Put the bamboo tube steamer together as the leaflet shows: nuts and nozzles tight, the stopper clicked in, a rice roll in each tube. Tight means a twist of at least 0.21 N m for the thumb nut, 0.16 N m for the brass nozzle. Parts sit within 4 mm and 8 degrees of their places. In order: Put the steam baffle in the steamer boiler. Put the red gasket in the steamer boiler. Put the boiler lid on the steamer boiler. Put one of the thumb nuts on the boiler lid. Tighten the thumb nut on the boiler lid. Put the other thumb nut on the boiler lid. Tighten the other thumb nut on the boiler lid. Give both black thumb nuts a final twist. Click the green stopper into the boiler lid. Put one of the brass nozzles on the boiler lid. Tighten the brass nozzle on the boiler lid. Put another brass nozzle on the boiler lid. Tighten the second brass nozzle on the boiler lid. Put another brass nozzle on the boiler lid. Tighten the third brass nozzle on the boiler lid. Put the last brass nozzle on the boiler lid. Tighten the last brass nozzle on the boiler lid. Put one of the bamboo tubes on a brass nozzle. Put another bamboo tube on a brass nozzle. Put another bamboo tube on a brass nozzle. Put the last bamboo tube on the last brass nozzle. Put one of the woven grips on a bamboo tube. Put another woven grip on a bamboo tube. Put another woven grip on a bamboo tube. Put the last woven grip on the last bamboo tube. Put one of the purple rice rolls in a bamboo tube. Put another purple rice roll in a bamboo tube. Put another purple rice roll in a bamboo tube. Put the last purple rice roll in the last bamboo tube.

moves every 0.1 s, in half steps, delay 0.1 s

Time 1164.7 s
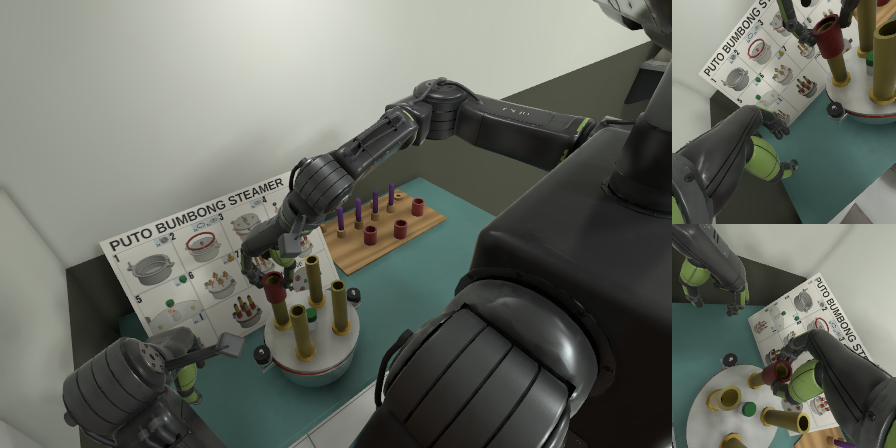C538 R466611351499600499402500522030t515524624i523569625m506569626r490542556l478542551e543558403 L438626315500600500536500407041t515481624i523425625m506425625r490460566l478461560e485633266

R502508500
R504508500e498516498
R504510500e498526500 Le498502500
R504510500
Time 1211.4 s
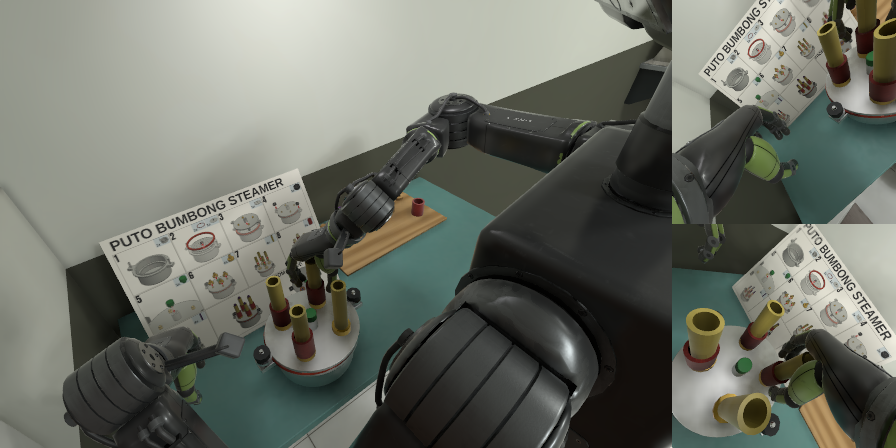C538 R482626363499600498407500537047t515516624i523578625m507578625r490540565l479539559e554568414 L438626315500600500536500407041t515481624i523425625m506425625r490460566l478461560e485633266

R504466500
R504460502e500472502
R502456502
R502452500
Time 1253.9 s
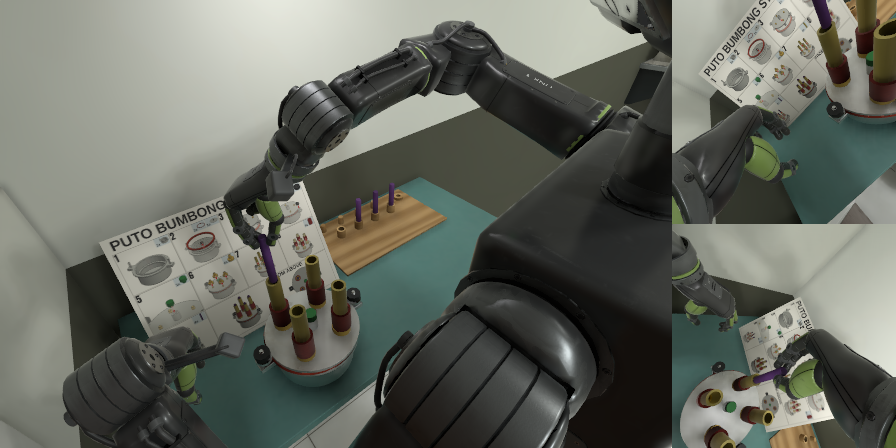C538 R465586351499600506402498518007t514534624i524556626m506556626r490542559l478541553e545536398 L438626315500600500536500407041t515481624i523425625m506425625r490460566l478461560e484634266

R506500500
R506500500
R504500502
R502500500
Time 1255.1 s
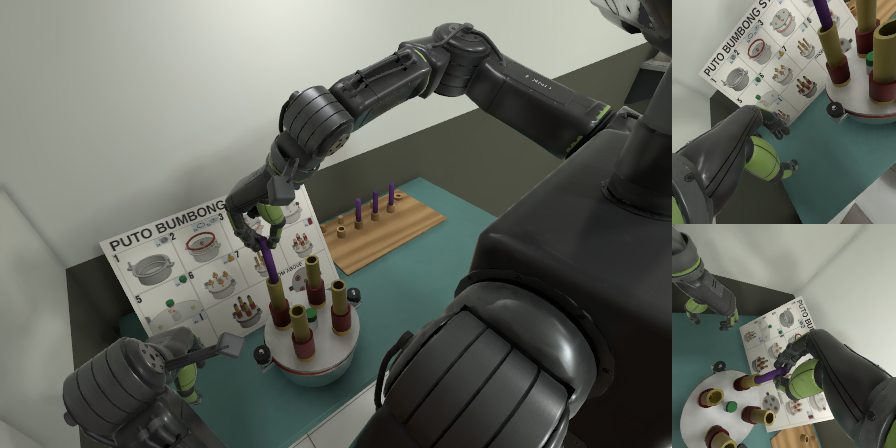C538 R466588351499600506402498518007t515534623i524556626m506556625r490542559l478541553e545536398 L438626315500600500536500407041t515481624i523425625m506425625r490460566l478461560e484634266

R504502500
hold
hold
hold
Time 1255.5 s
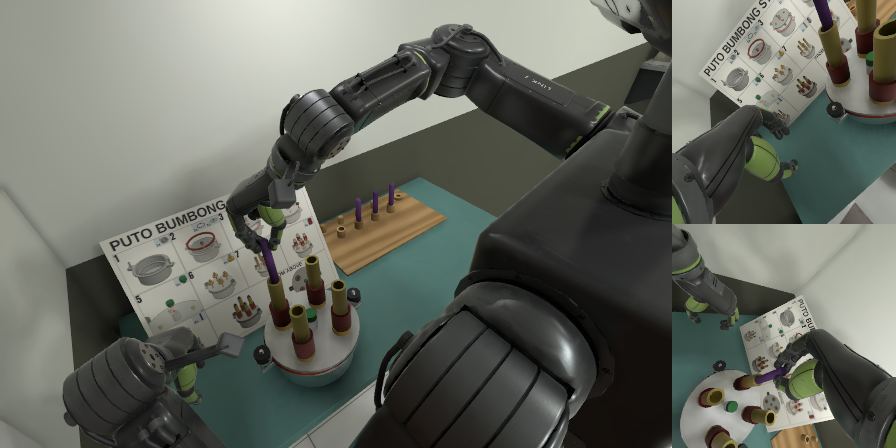C538 R466589351499600506402498518007t515534623i524556626m506556625r490542559l478541553e545537399 L438626315500600500536500407041t515481624i523425625m506425625r490460566l478461560e484634266

Rt501504499
R504500500
R502502500
R502506502
R504508500
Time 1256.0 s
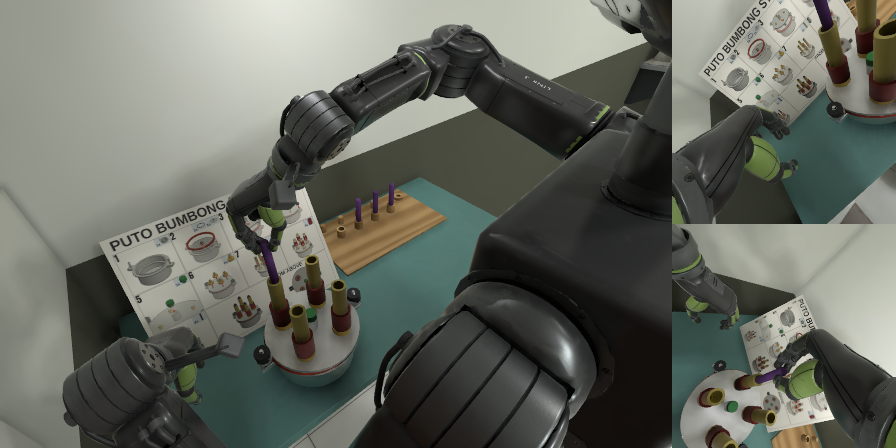C538 R466589351499600506402498518007t515534624i524556626m506556625r490542559l478541553e545537398 L438626315500600500536500407041t515481624i523425625m506425625r490460566l478461560e484634266

R504508500
R504508500
R504508500
R502508500
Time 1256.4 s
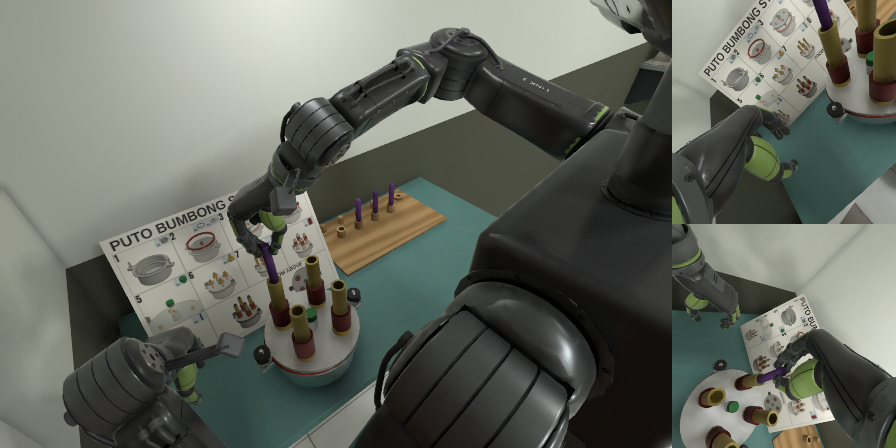C538 R466591351499600506402498518007t515534624i524556626m506556625r490542559l478541553e545538399 L438626315500600500536500407041t515481624i523425625m506425625r490460566l478461560e484634266

R502508500
R504510498
R506510498
R506510500
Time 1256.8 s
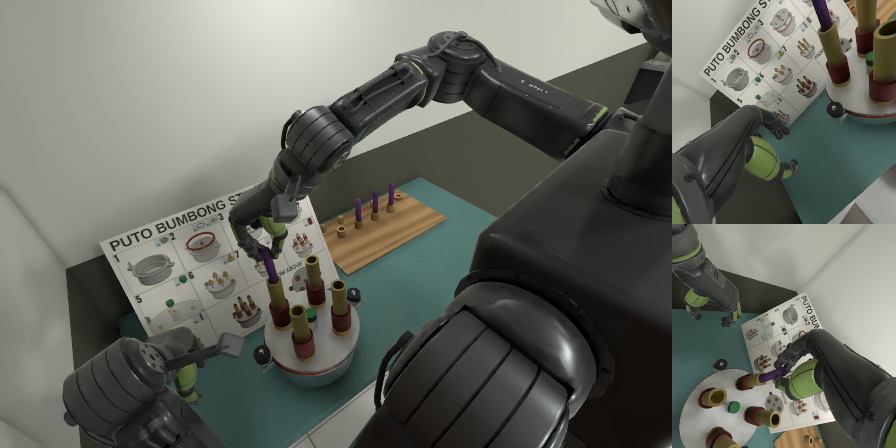C538 R466594351499600506402498518007t515534624i524556626m506556625r490542559l478541553e544539399 L438626315500600500536500407041t515481624i523425625m506425625r490460566l478461560e484634266

R504508500
R504508500e494518502
R502508500i499497499
R502508502e494522502
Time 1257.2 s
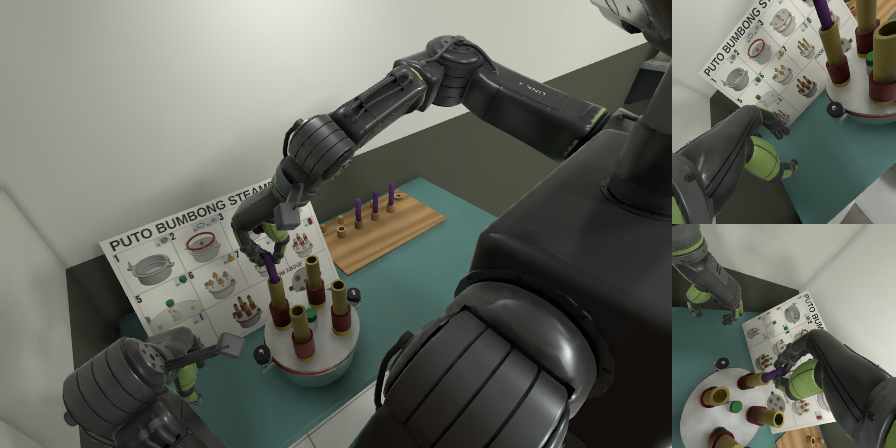C538 R466596350499600506402498518007t515534624i524556626m506556625r490542559l478541553e544542400 L438625315500600500536500407041t515481624i523425625m506425625r490460566l478461560e484634266

R502510500
R504510500
R504510500
R504510500
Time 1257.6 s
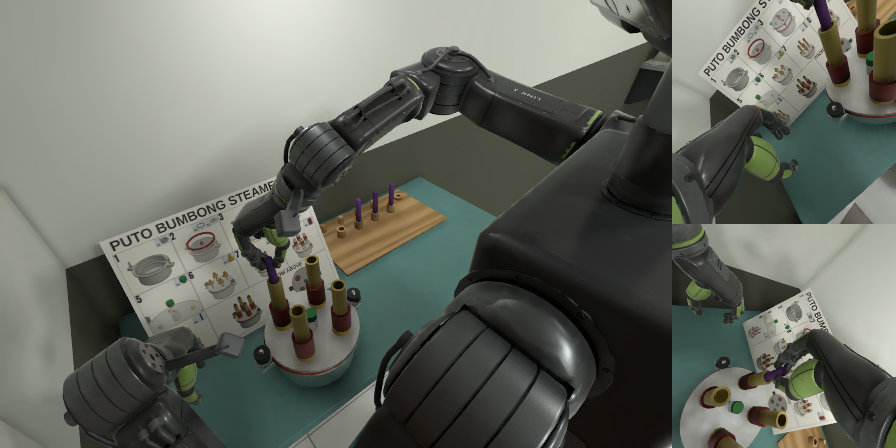C538 R466599351499600506402498518007t515533624i524556626m506556625r490542559l478541553e543545400 L438626315500600500536500407041t515481624i523425625m506425625r490460566l478461560e484634266

R504510500
R504510500
R502510500m500498500e496518500
R502510500
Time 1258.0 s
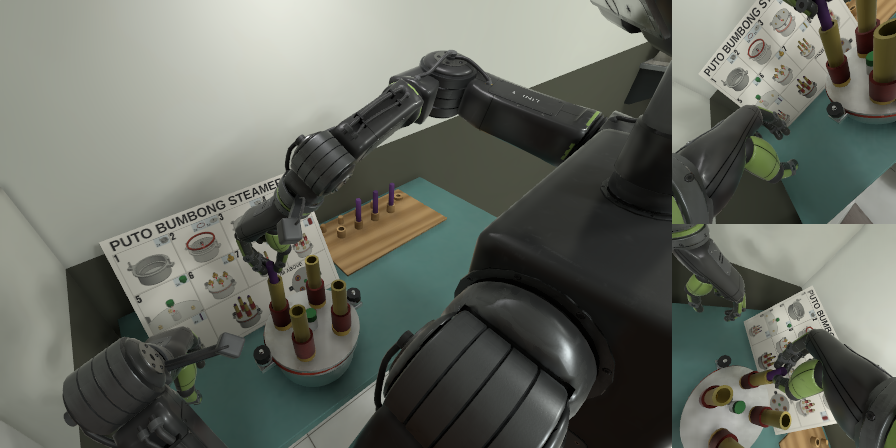C538 R466601351499600506402498518007t515533624i524556626m506556625r490542559l478541553e543546400 L438626315500600500536500407041t515481624i523425625m506425625r490460566l478461560e484634266

R502510502e496526502
R504508502
R504510500
R504508498
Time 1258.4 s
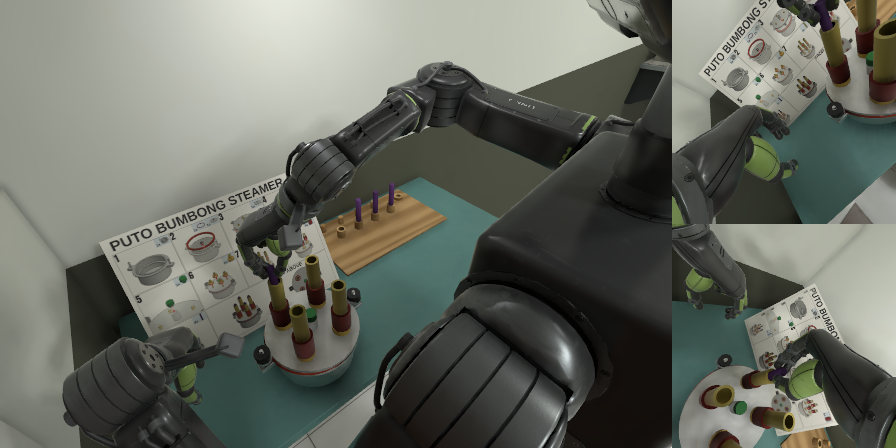C538 R466604351499600506402498518007t515533624i524556626m506556626r490542559l478541553e542551401 L438626315500600500536500407041t515481624i523425625m506425625r490460566l478461560e484634266

R504508498
R502506500
R502506500
R504504500
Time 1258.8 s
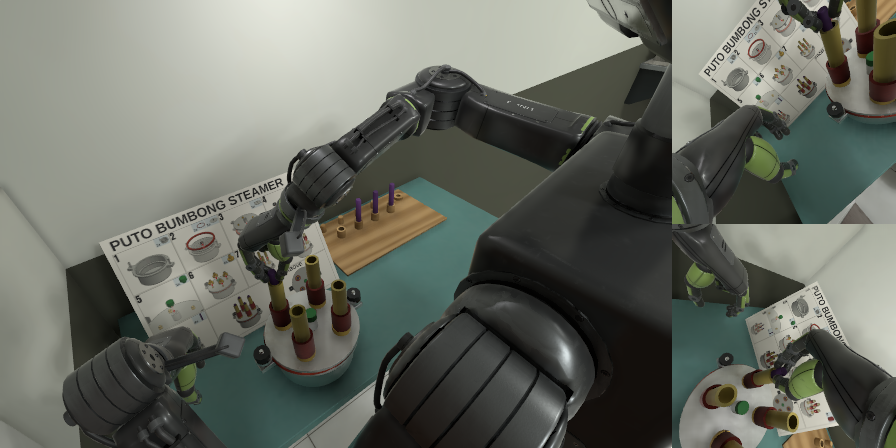C538 R466606351499600506402498518007t515533624i524556626m506556626r490542559l478541553e542552401 L438625315500600500536500407041t515481624i523425625m506425625r490460566l478461560e484634266

R504502500
hold
hold
hold
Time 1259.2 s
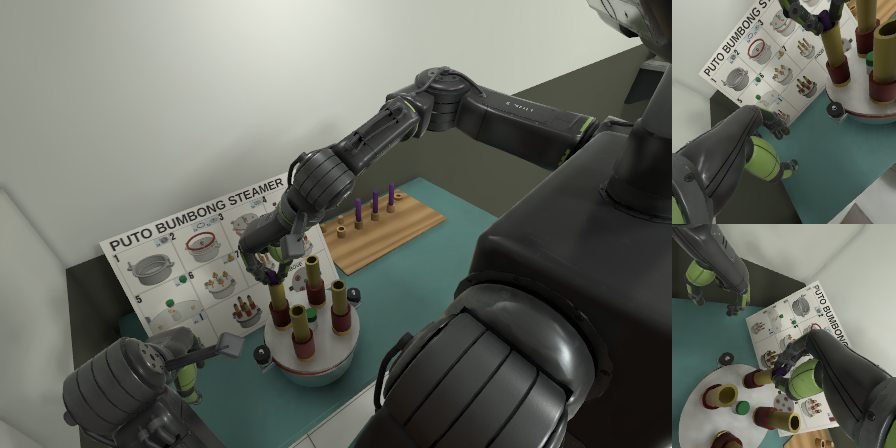C538 R466607351499600506402498518007t515533624i524556626m506556626r490542559l478541553e542553401 L438626315500600500536500407041t515481624i523425625m506425625r490460566l478461560e484634266

hold
Rt500502500i500498499m500499499
Rt500499500i500499500m500499500
Rt500498500i500503500m500502500
Rt500496500i500505500m500505500
Rt500490500i501514500m500513500r500500502l500500501
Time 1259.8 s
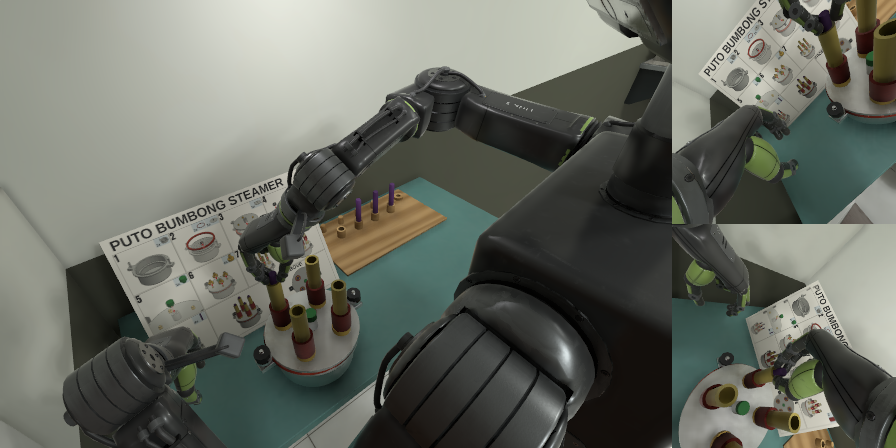C538 R466607351499600506402498518009t515532624i524556626m506556626r490542559l478541553e542553401 L438626315500600500536500407041t515481624i523425625m506425625r490460566l478461560e484634266

Ri500513500m500513500r500500503l500499504
Rt500496500i500508500m500508500r500500504
Rr499500503l500500502
Rl500500502
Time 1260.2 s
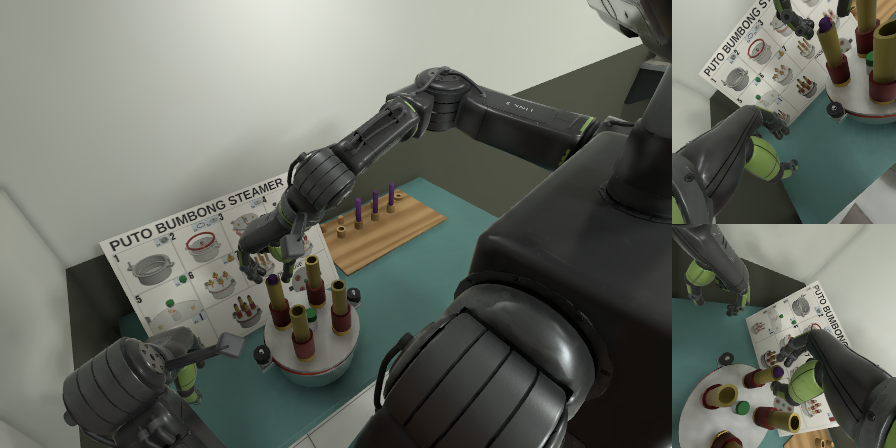C538 R466607351499600506402498518031t515523624i524569626m506569626r490542562l478540556e542553401 L438626315500600500536500407041t515481624i523425625m506425625r490460566l478461560e484634266

Rr500500502
hold
hold
R504492500r500499501l501499501
R504486500r500498502
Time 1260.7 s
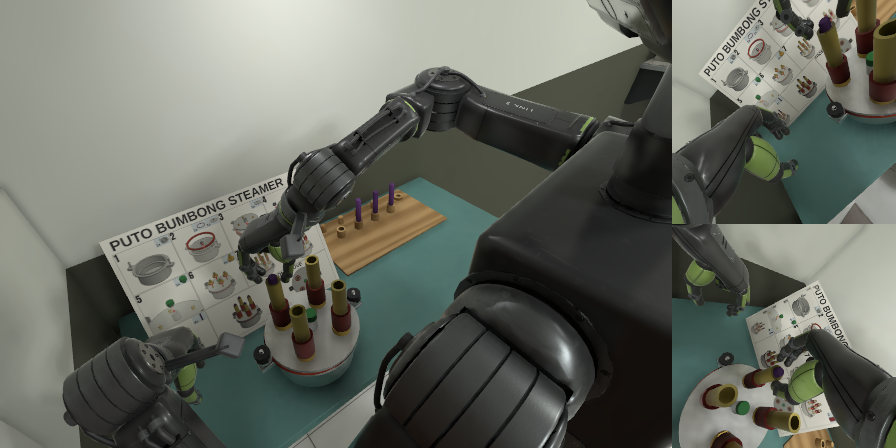C538 R466607351499600506402498518030t515524624i524569626m506569626r490542564l478540558e542553401 L438626315500600500536500407041t515481624i523425625m506425625r490460566l478461560e484634266

R504478500r500499501
R502474500
R504470502
R508470508
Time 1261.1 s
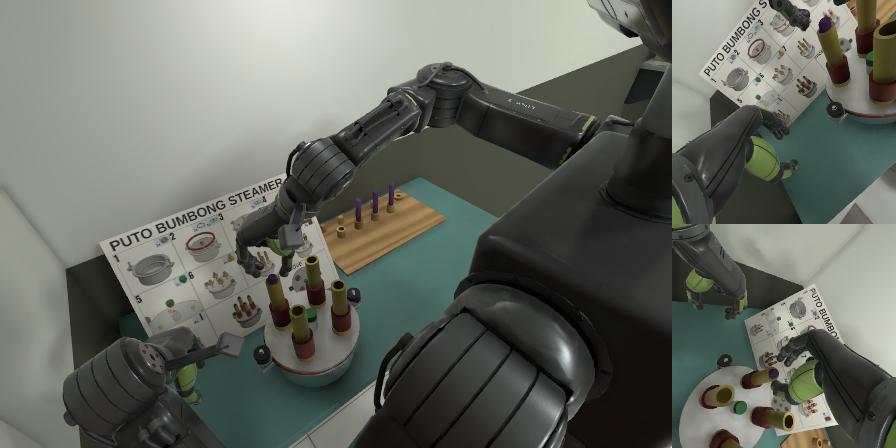C538 R466603351499600506402498518030t515524624i524569626m506569626r490540566l479539559e542551401 L438626315500600500536500407041t515481624i523425625m506425625r490460566l478461560e484634266

R521476531498504500500
R537486554496506500500
R545494570496506500500
R548500574496506500500
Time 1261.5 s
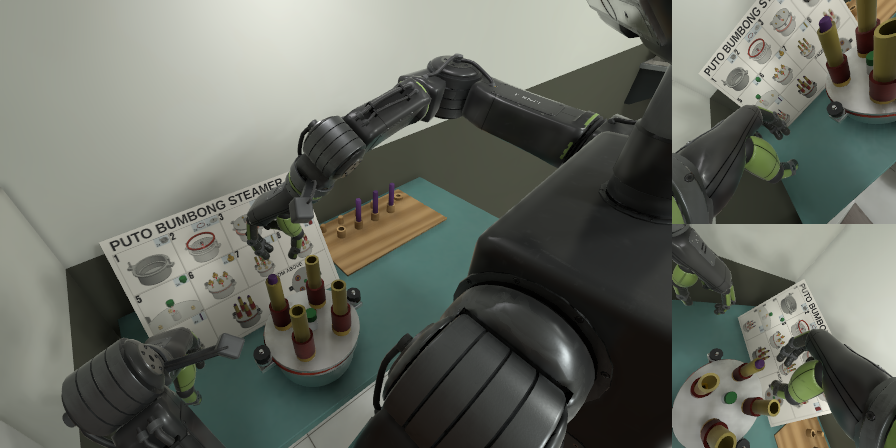C538 R471599359499600504402498521030t515524624i524569626m506569626r490540566l479539559e547549406 L438626315500600500536500407041t515481624i523425625m506425625r490460566l478461560e484634266

R547502572496506498500e558504549
R547500572498506498500
R550500574498506500500
R552504574496506500500
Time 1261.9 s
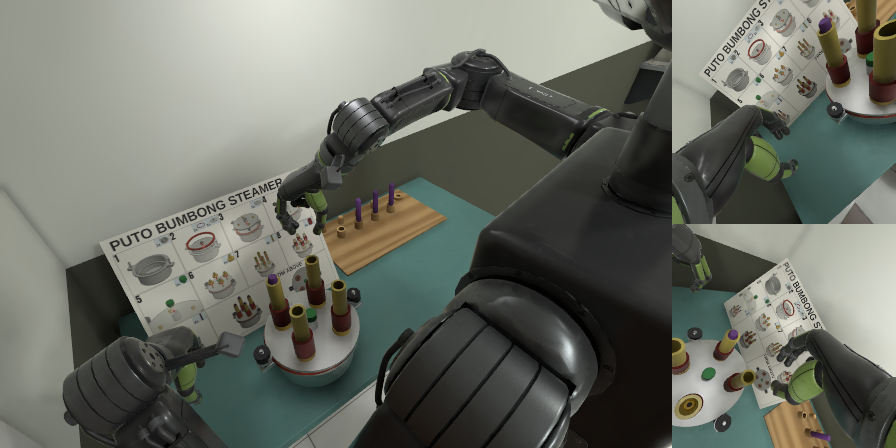C538 R481599375499600502403499526030t515524624i524569626m506569626r490540566l479539559e561550418 L438625315500600500536500407041t515481624i523425625m506425625r490460566l478461560e485633266

R548504574496508498500
R544506574498506498500e567508529
R538512574498506500500
R534520577500506500500
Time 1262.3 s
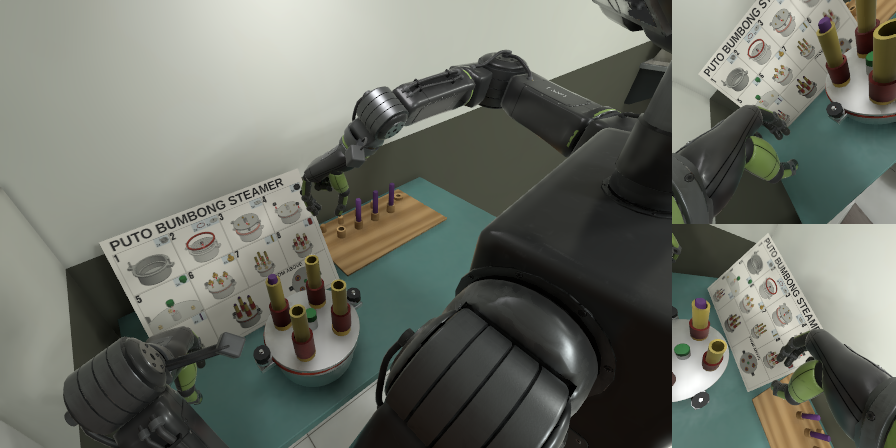C538 R490601391500600499405500530030t515524624i524569625m506569626r490540566l479539559e576553425 L438626315500600500536500407041t515481624i523425625m506425625r490460566l478461560e485633266

R532528577500506500500
R532532577500506500500
R532532577500506500500
R534530575e552514508
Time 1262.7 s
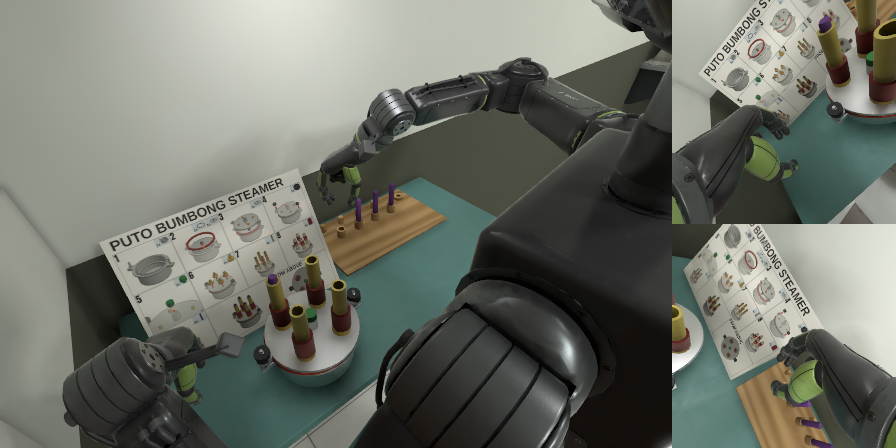C538 R496607407499600499406500534030t515524624i524569625m506569626r490540566l479539559e589558429 L438625315500600500536500407041t515481624i523425625m506425625r490460566l478461560e484633266

R533528573500504500500
R533524571500506500500
R531526573500506500500
R529528573502506500500
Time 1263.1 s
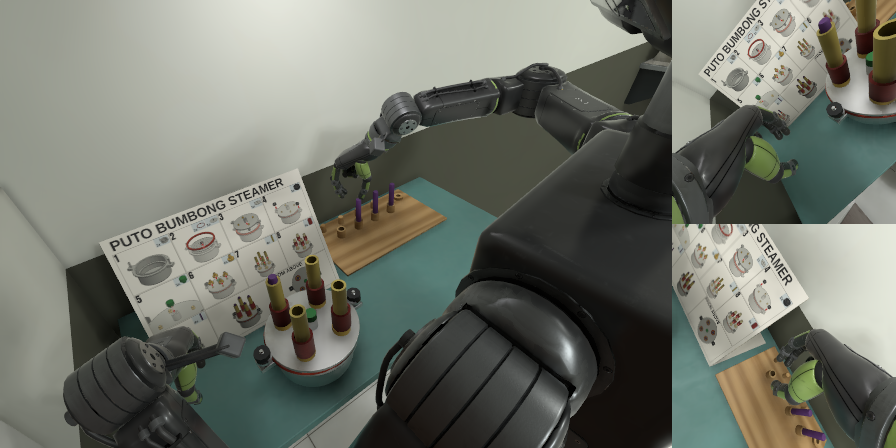C538 R503614423500600499407500538030t515524624i524569625m506569626r490540566l479539559e600562431 L438625315500600500536500407041t515481624i523425625m506425625r490460566l478461560e484634266

R527532573502506500500
R525530571500506500500
R517530559e514508499
R506526550
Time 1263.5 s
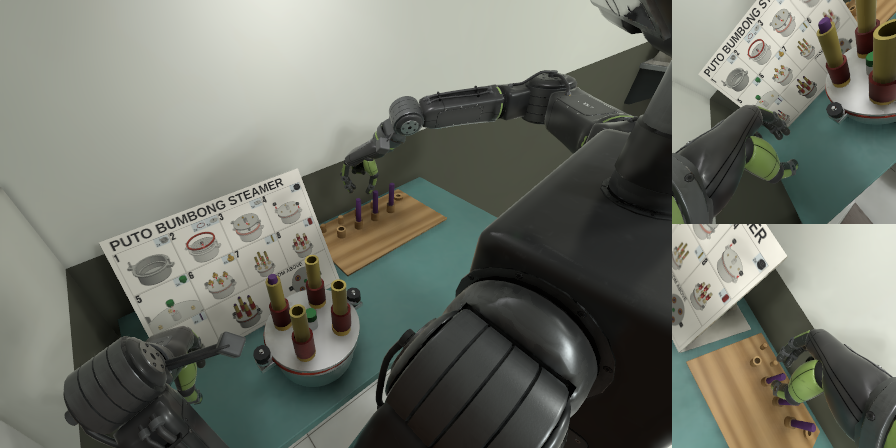C538 R508621439500600499409501541030t515524624i524569626m506569626r490540566l479539559e607566431 L438625315500600500536500407041t515481624i523425625m506425625r490460566l478461560e484634266

R498526540
R494528532
R495522520
R499518512
